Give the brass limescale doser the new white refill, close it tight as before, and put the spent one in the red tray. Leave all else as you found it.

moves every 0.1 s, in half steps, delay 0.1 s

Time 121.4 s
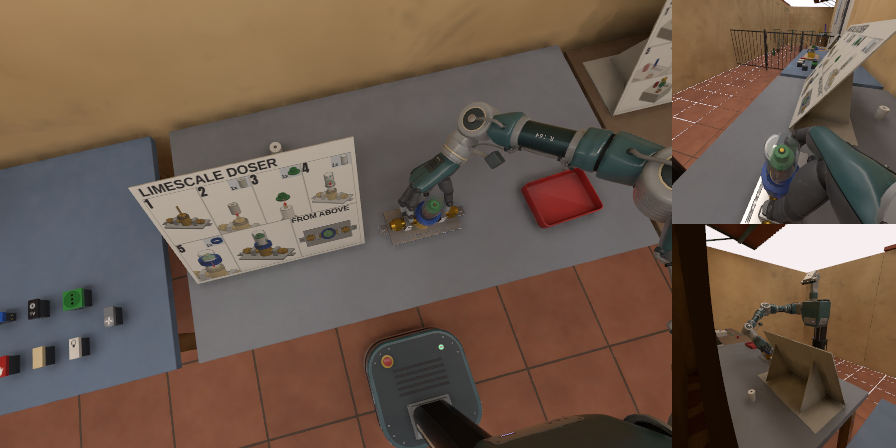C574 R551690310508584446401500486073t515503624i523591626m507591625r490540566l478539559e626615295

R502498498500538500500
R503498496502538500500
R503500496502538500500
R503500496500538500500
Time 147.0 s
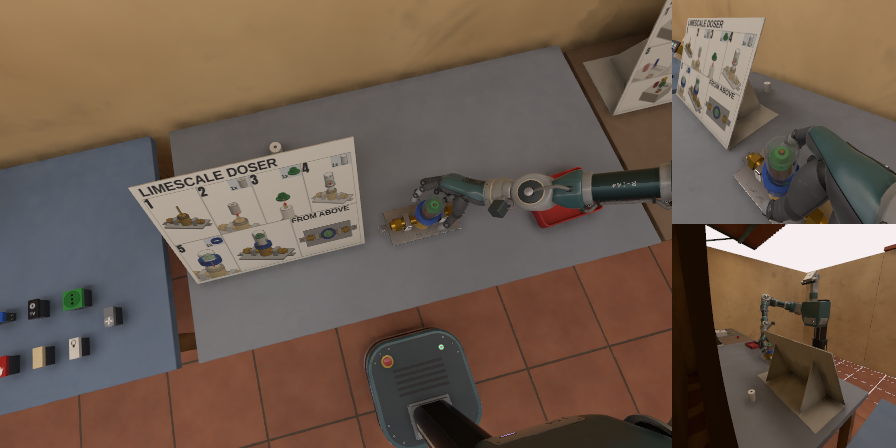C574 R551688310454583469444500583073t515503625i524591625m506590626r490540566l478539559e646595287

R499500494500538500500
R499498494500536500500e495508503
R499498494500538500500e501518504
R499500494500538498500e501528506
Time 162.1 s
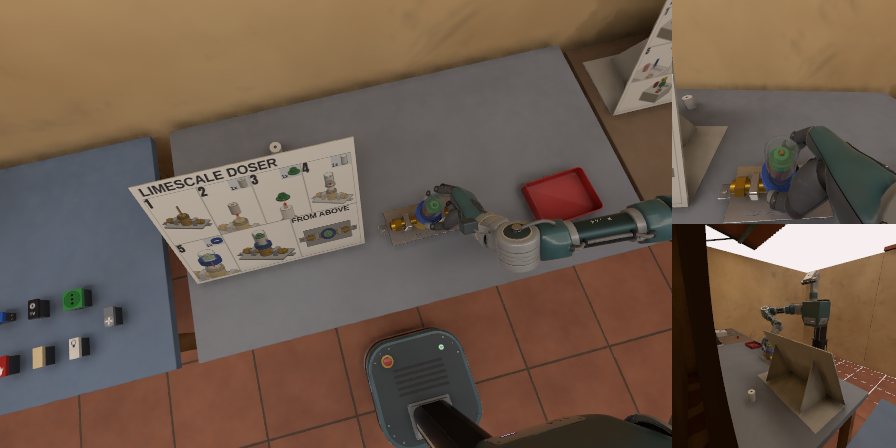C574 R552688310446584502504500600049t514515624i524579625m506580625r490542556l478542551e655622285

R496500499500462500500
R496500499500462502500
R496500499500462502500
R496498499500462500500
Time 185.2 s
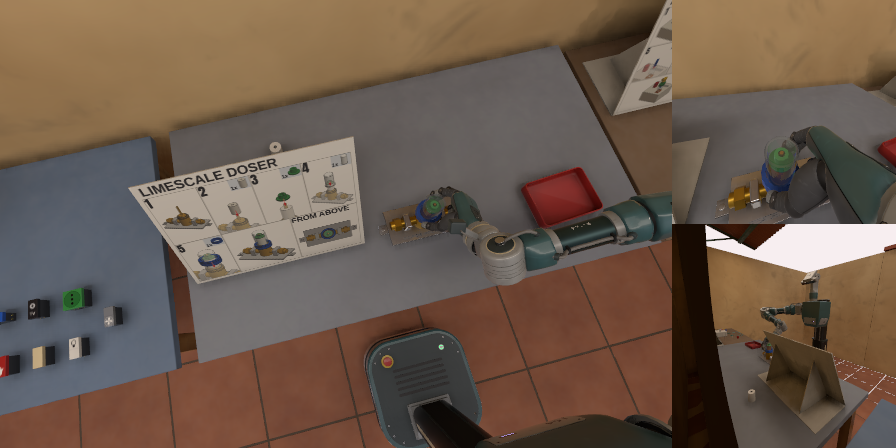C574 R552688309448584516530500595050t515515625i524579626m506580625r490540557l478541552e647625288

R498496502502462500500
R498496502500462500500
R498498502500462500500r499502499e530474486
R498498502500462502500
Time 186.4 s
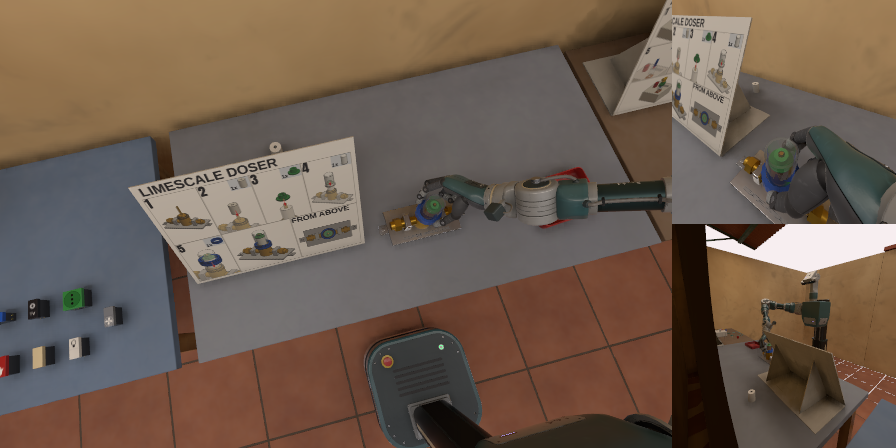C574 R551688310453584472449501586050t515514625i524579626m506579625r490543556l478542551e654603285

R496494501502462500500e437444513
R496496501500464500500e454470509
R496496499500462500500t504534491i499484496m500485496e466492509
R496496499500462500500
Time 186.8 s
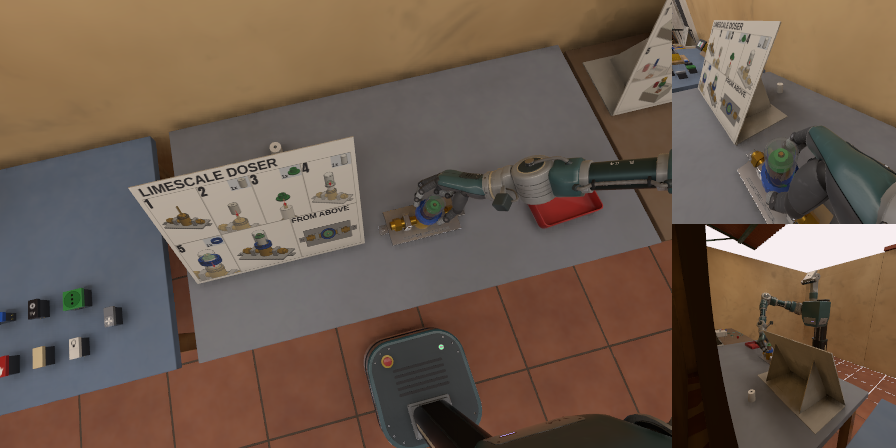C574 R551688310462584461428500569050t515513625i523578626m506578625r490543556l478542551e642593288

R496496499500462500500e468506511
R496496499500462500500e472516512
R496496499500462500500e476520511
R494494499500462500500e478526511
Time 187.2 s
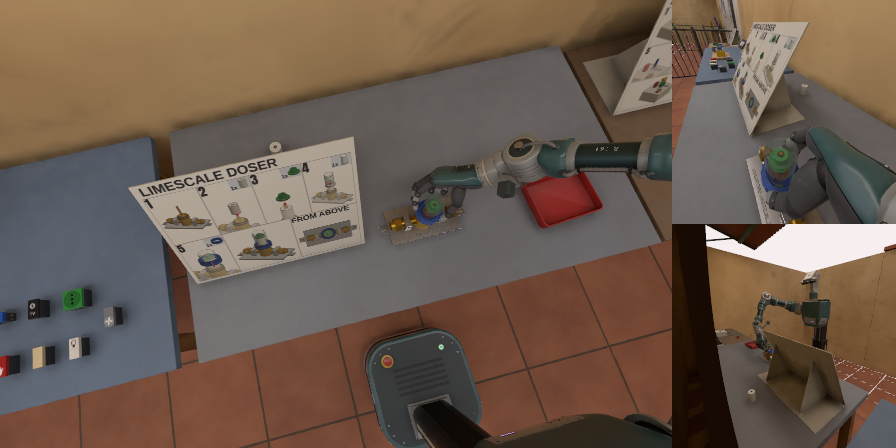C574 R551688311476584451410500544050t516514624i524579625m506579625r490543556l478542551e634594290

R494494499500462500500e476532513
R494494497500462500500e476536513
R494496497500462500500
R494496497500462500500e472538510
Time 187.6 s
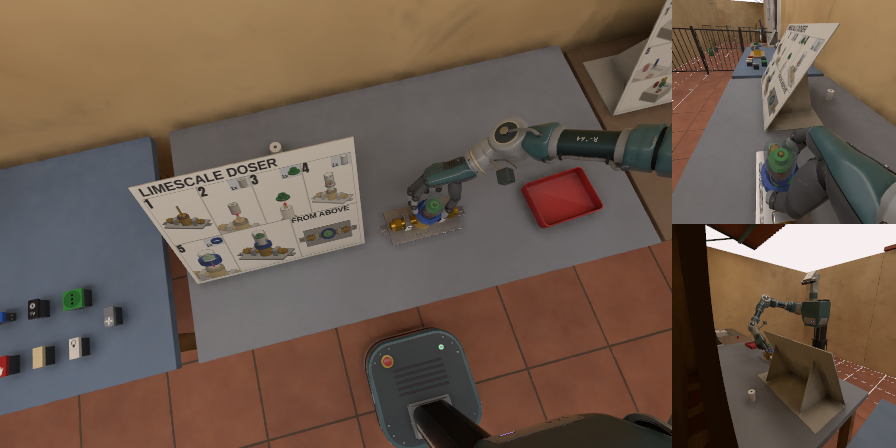C574 R551687311489584447402500521050t515514624i524579625m506579625r490543556l478542551e631599292

R496496497500462500500
R496502497500462500500e466544509
R494500499500462500500e467548507
R494500497500462500500
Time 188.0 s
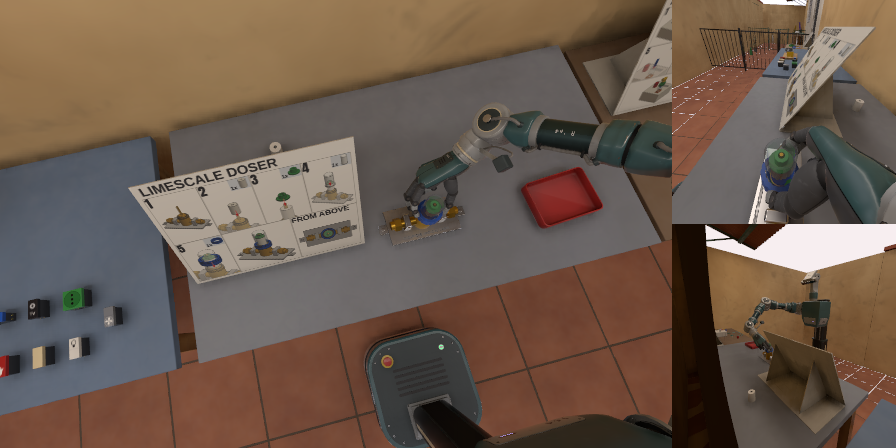C574 R551687310504584445400500493050t516514624i524579625m506579625r490543556l478542551e624606294

R494498497500462500500t501533492e455538504
R495498495500462500500
R497500495500462500500
R495498495500462500500
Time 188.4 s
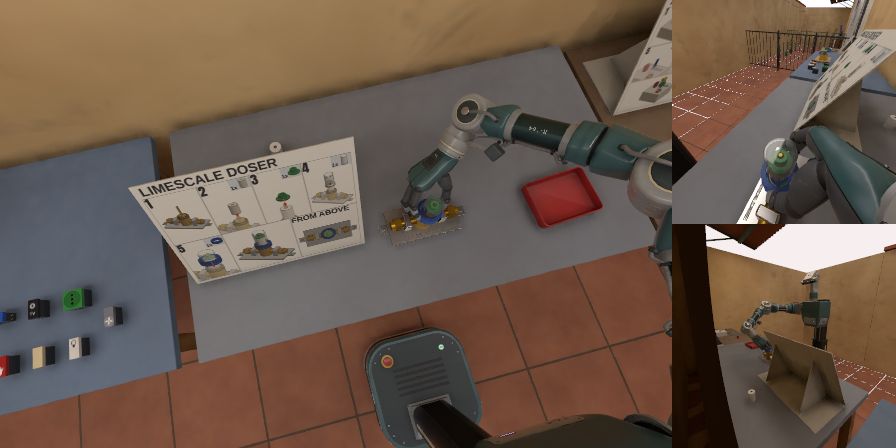C574 R551687311518584448406500466050t516514624i524579625m506579625r490543556l478542551e616613295

R495498495500462500500
R495498493500462500500e446534494
R497498495500468498500
R499500496500478498500
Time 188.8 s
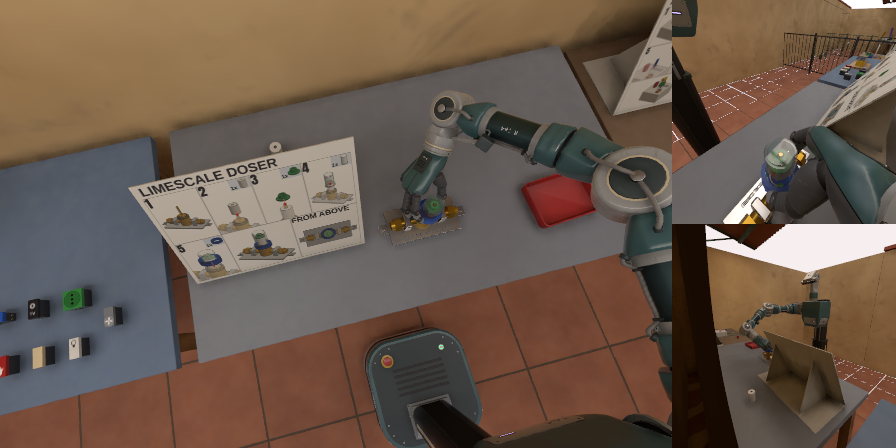C574 R550687310531584455419499441050t515514624i524578625m506579625r490543556l478542551e605618294

R499498496502488500500
R499498496500494500500
hold
hold
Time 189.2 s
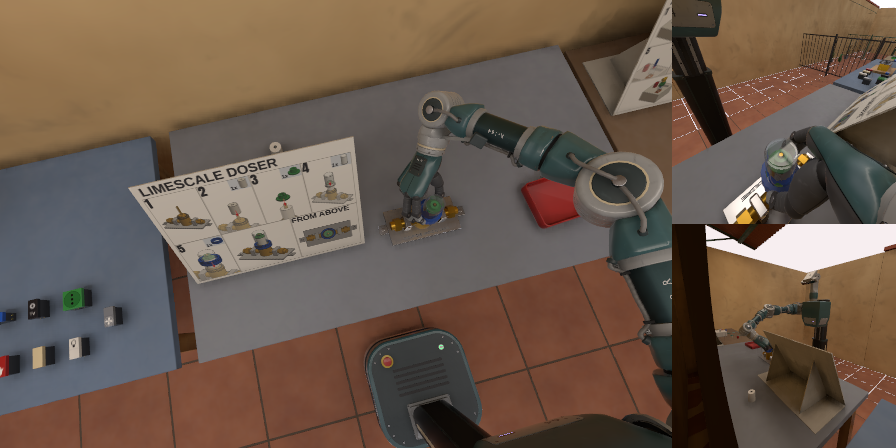C574 R550686311536584459426499433050t515514624i524578625m506579625r490543556l478542551e601619294

hold
hold
R501500496
R501502496
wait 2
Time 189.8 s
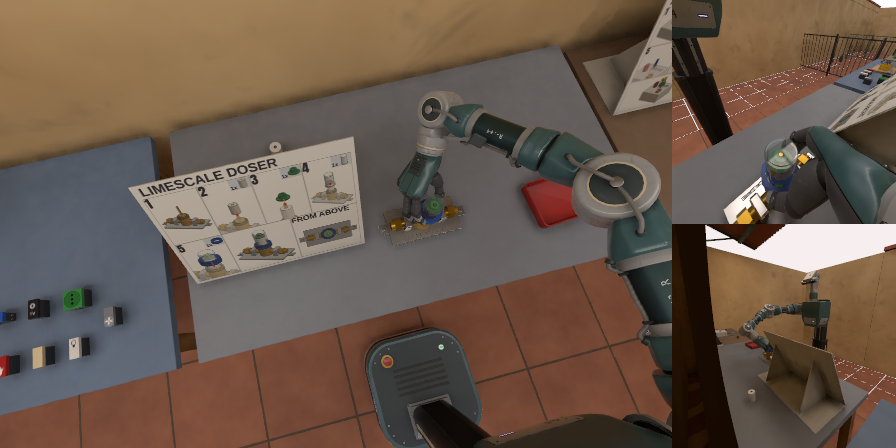C574 R550687310537584459426499433050t515514624i524578625m506579625r490543556l478542551e600620294

hold
R499496496
R499492496
R499488496
R499486496502502500500
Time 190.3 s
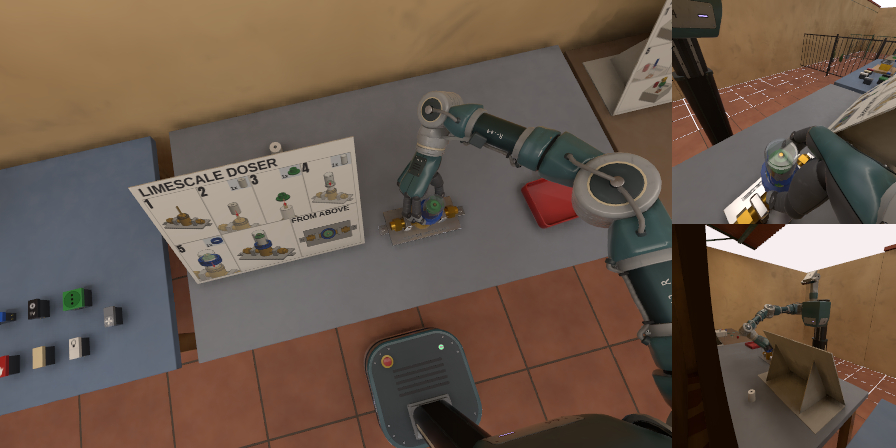C574 R550686310537584459426499433050t515514624i524578625m506579625r490543556l478542551e600619294

R498482498502506500500
R500480498500510500500
R500478498500512500500
R500478498500512500500
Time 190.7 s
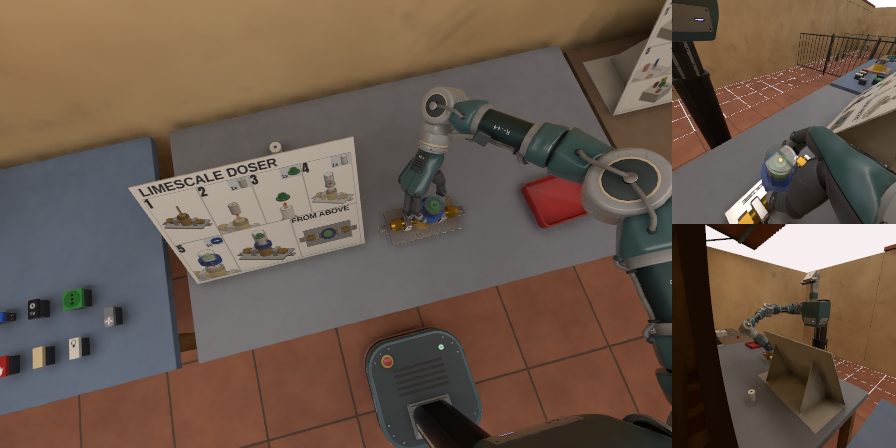C574 R550683310534584458423500436050t515514624i524578625m506579625r490543556l478542551e604616294

R498476498500512500500
R501476496500514500500
R501478496500514500500
R500478498500514500500
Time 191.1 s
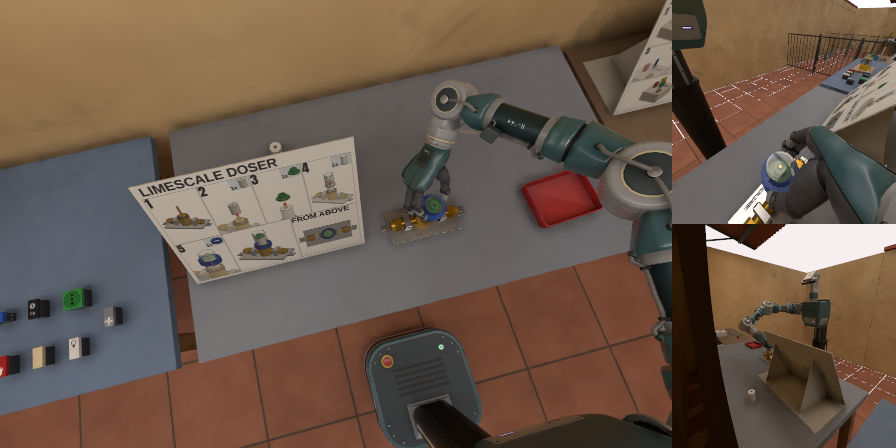C574 R550679310531584455418500443050t515514624i524578625m506579625r490543556l478542551e608613295

R500478498500514500500
R500478498500512500500
R501478496500512500500
R500478498500514500500
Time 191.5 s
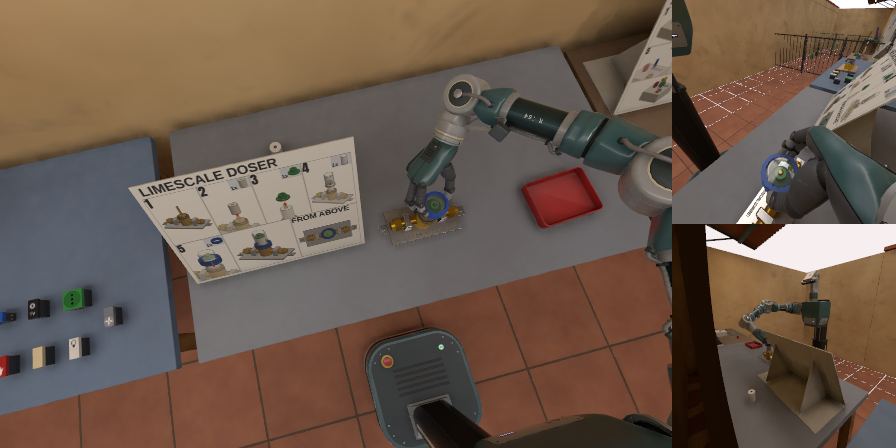C574 R551674310526584452413500451050t515514624i524578625m506579625r490543556l478542551e613610295

R500478498500514500500
R500478498500512500500
R500478498500512500500
R500480498500512500500
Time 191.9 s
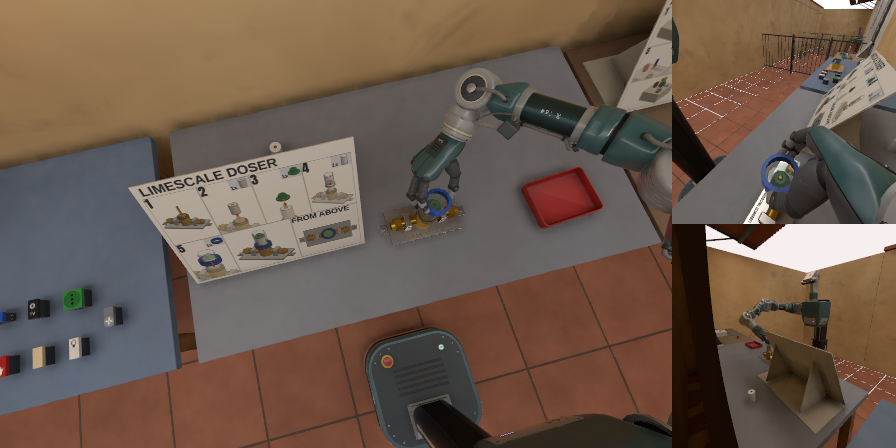C574 R551669310521584450408500460050t515514624i524578625m506579625r490543556l478542551e619606295

R500482498500512500500
R500488498500508500500
R500494498
hold
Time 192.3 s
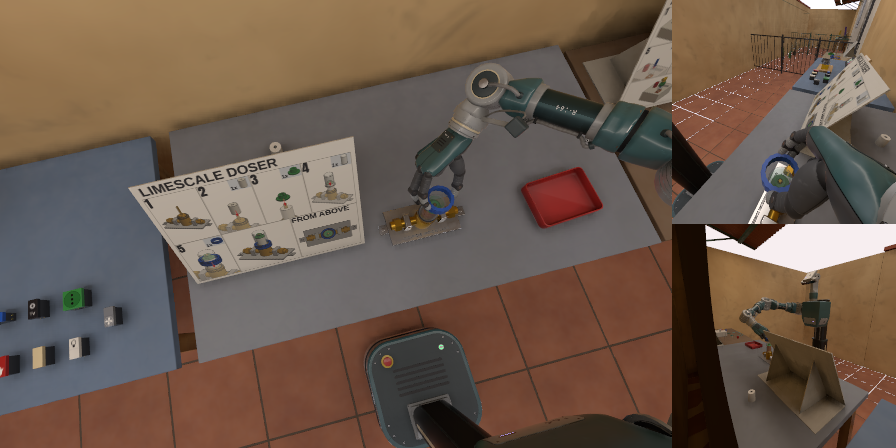C574 R551666311518584448406499467050t515514624i524578625m506579625r490543556l478542551e622604294

hold
R516498500500502500500
R538498504502506500500
R565498510502510500500e554488492
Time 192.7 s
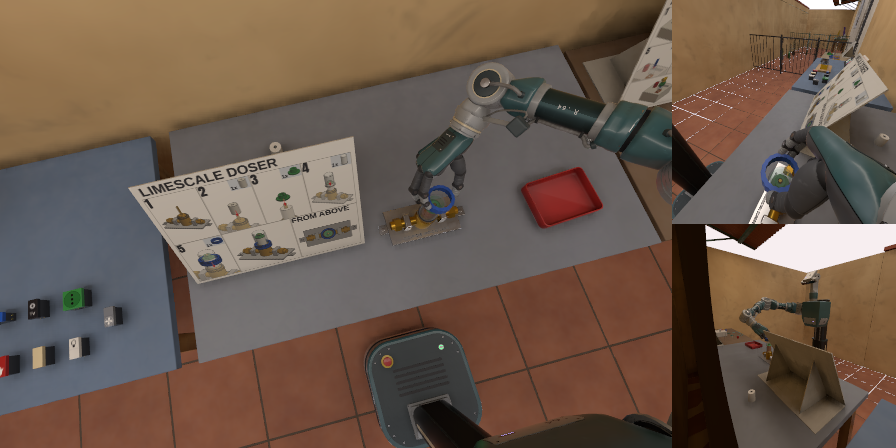C574 R553666311517584448405499468050t515514624i524578625m506579625r490543556l478542551e626603294

R581500514502512500500
R583514514504512501500
R581532514504512501500
R577540513502512500500
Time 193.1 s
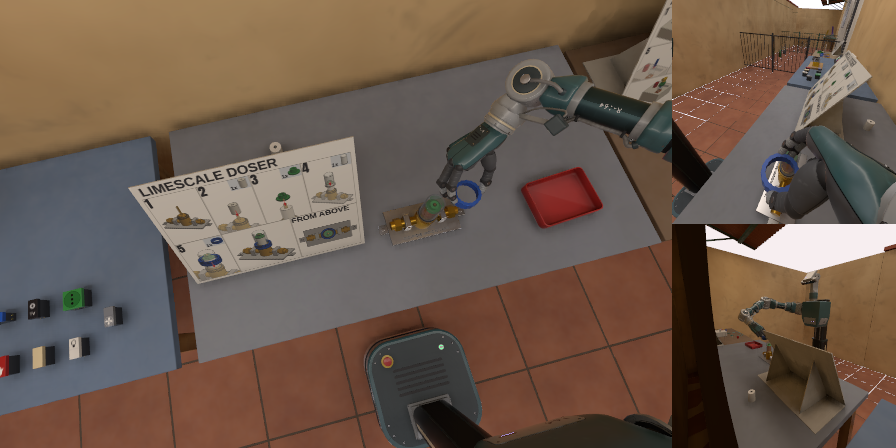C574 R567667314513585449403499475050t515514624i524578625m506579625r490543556l478542551e637602291

R577542513502512498500
R577542511504512499500t503533492i497483497
R577542511504512501500
R567546512502510500500
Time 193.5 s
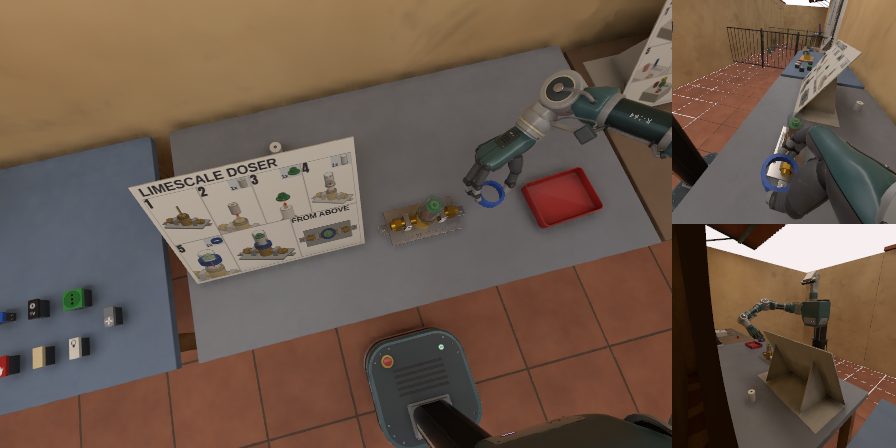C574 R584676317508586449401500484050t515514624i524579625m506579625r490543556l478542551e648606288

R553552512502506500500
R537556507
R526558504
R518556503500500498500
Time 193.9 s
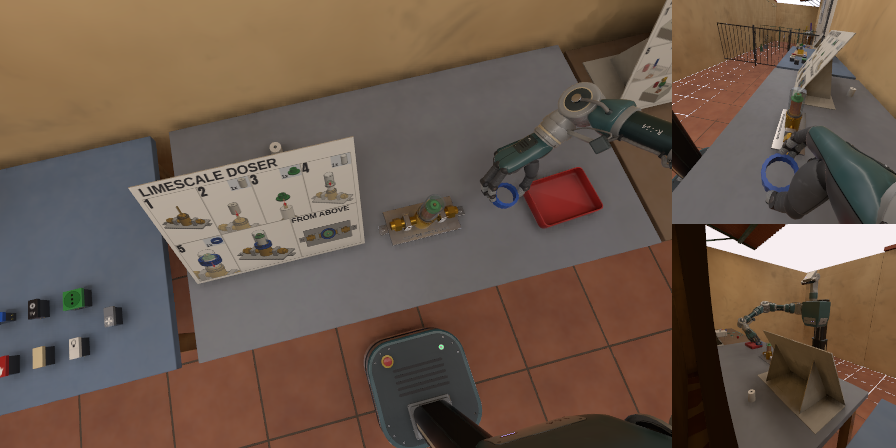C574 R596687320505587450401499489050t516514624i523579625m506579625r490543556l478542551e654612286

R514550504
R510538503
R504526499
R501520496
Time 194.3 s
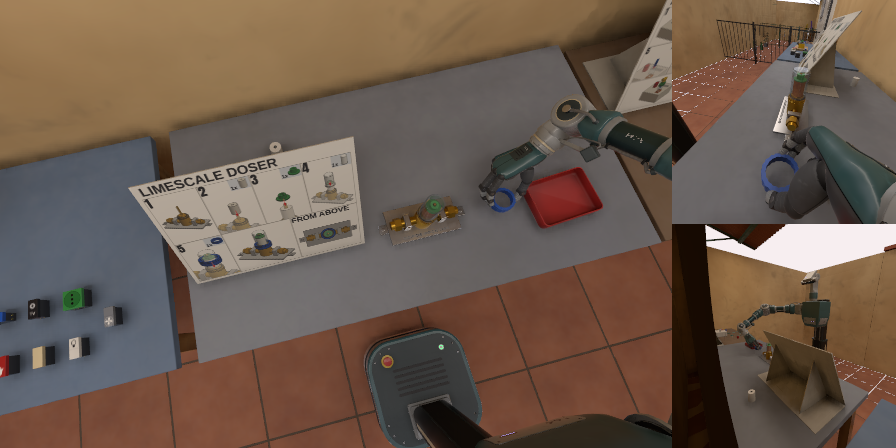C574 R600699321506586450401500489050t516514624i523579625m506579625r490543556l478542551e651619287

R499520496t501533492m501484496
R498516498
R498510498
R498504498
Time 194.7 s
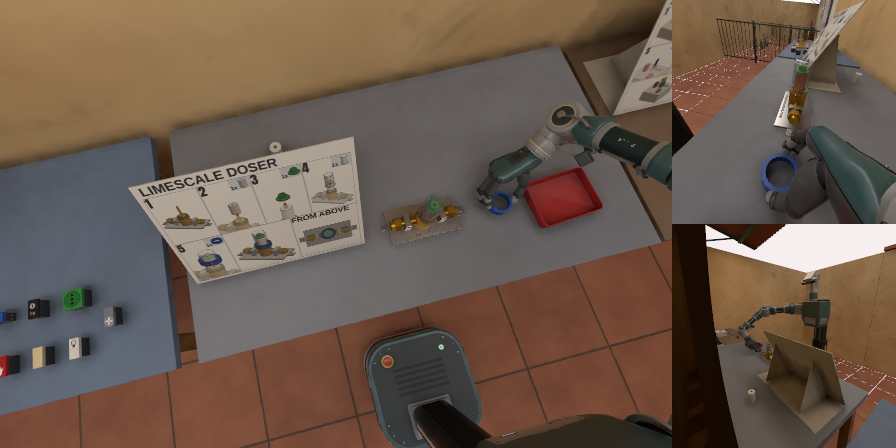C574 R600702321506586450401500489050t515514624i523579625m506579625r490543556l478542551e650621287

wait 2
R499498496
hold
Rt501517497i499491499m500492498
Rt501500500i500499500m500499500
Rt500499500i500501500m500501500
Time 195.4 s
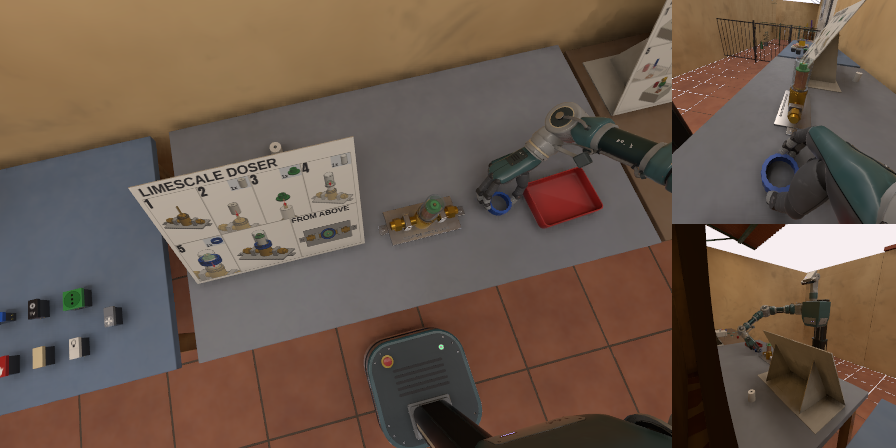C574 R600703321506587450401500489051t515513624i523579625m506579625r490543556l478542551e650621287

Rt500499500i500502500m500502500
Rt500499500i500502500m500502500
Rt500499500i500503500m500503500
Rt500496500i500504500m500504500r500499504l500499503
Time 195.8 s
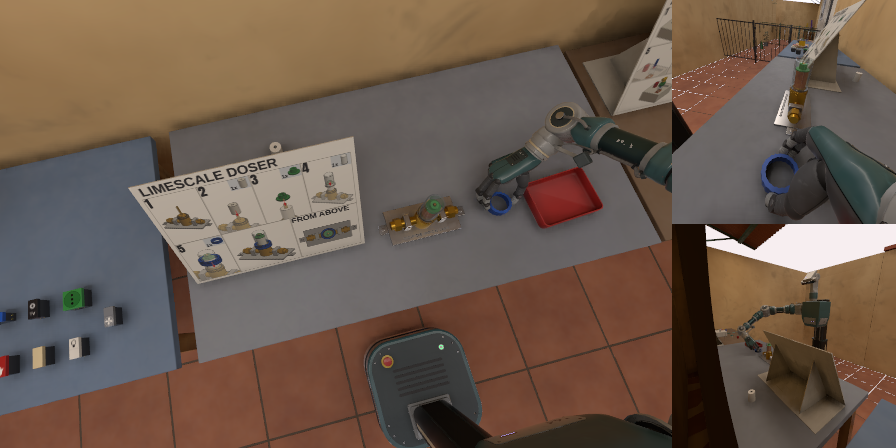C574 R600703321506587450401500489056t515511624i523581625m506582626r490543556l478542551e650621287

Rt500498500i500503500m500502500
Rt500495500i500506500m500505500r500498507l501498506
Rt500496500m500505500l500500503
Rr500501503l500500503
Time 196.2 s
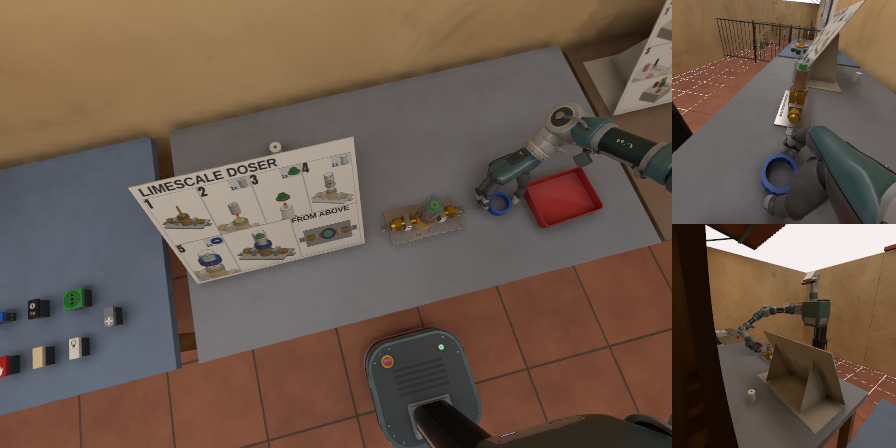C574 R600703321506587450401500489065t515507624i523587625m506587626r490541562l478540556e650621287

Rr500500502l500500502
R498496498r500500502
R499488496
R499474496r500499501l501500501e502482500
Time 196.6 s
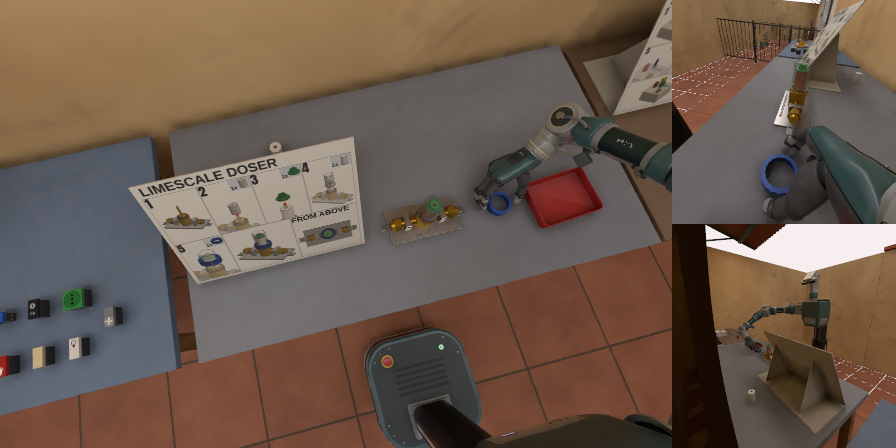C574 R600702321506586450401500489070t515505624i523589625m506589626r490541565l478540558e651621287

R498458498
R498460498
Rl500499501
hold
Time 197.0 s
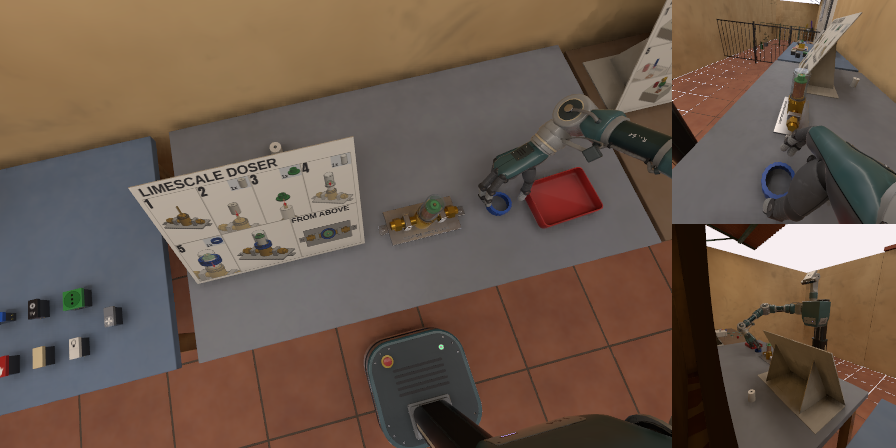C574 R600696320506587450401500489070t515504624i523589625m506589626r490540566l479540559e652616287

R498498498
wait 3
R498498498
hold
hold
R491480495504500501500
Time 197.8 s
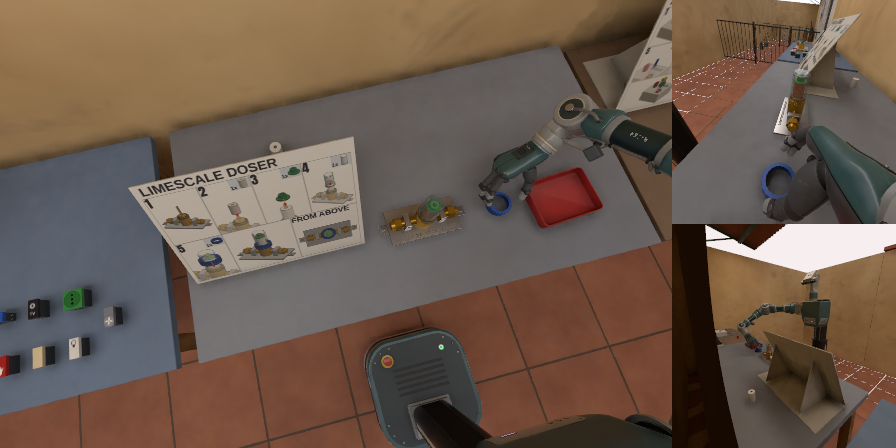C574 R600696321506587450401500489070t515504624i523589625m506589626r490540566l478539560e652616287

R483460491510498501500e524488489
R476438486516496502500
R472426484520494503500t500501500i500499500
R464420485522494503500m500499500
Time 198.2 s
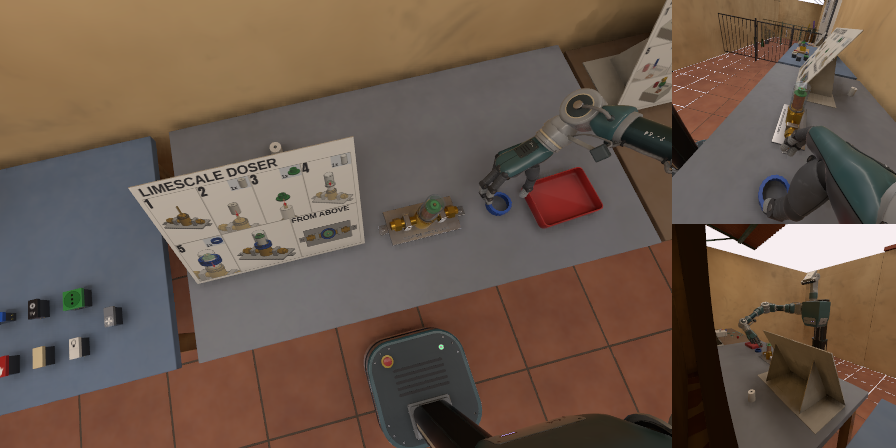C574 R596687319506590457401500487070t515504624i523589625m506589626r490540566l478539560e657613284

R456428483524494503500
R442440483525492506500
R432450482527492506500
R426456481529492506500
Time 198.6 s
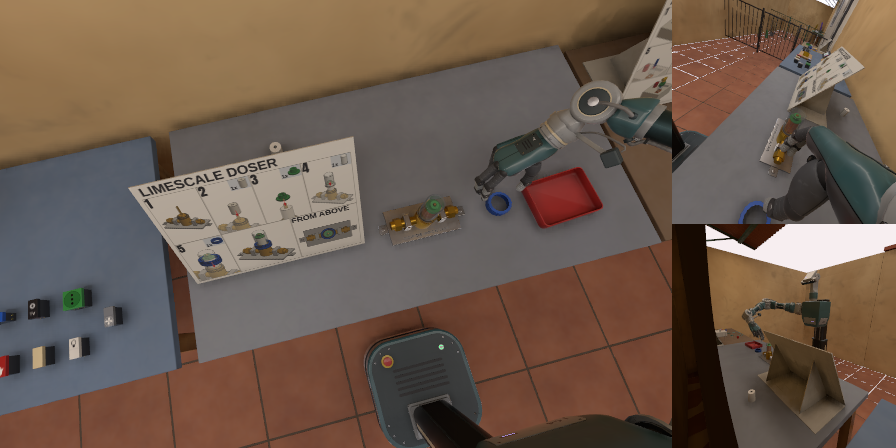C574 R586673317504597475402500481068t515505624i523588625m506589626r490540566l478539560e661603281

R426458481529492506500
R429460477529494506500t500501500m500499500
R430466478525494506500t500501500m500500499e481470503
R434482478516496504500t500505500i500497500m500498499l501500499e470476510
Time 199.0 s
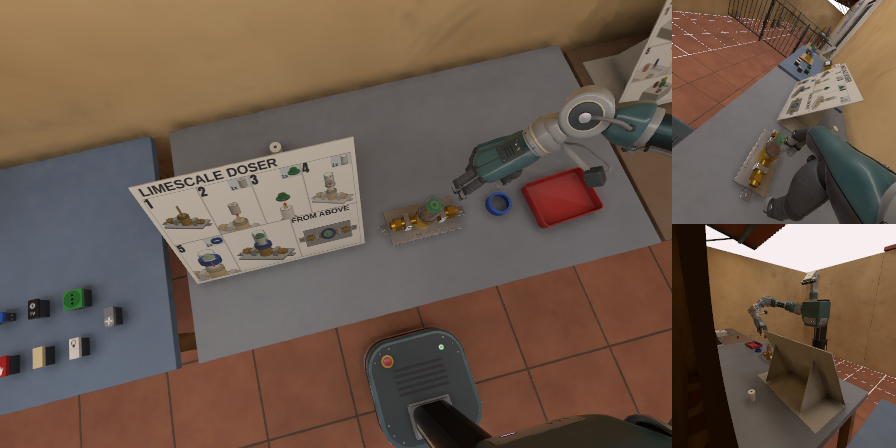C574 R569664314501600498403500476067t515506624i523588625m506588625r490540566l478539560e657595281

R436498483t500501500i501499500m500499500l501500500
R436506483
R438508483t500499500i501500500
R450514485m500499500
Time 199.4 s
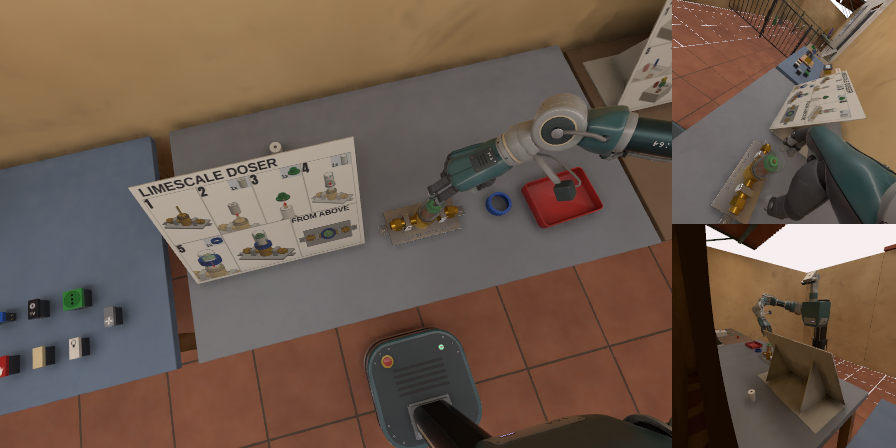C574 R557664311500600500403500475065t515507624i524587625m506587625r490540566l479539559e650592284

R466520487i500499500
R481528491
R493532495t500501500
R499534496
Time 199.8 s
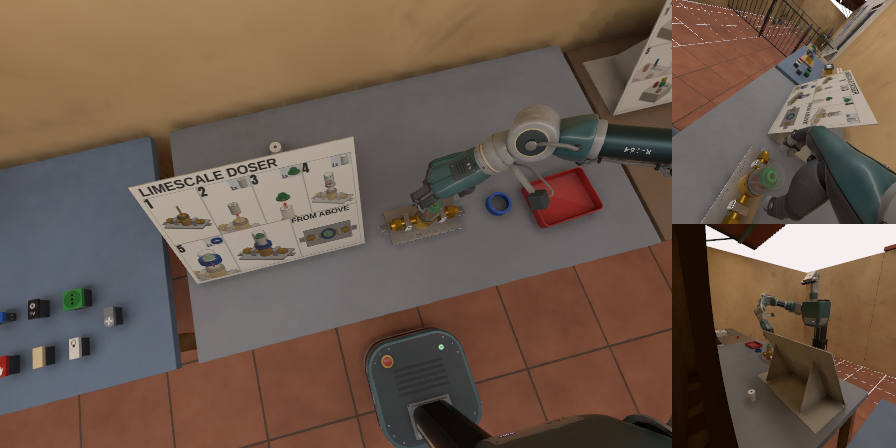C574 R551669309500600500403500475064t515507624i524586625m506586625r490540566l479539559e644593287

R501532496
R499528496
R498518498
R498508498
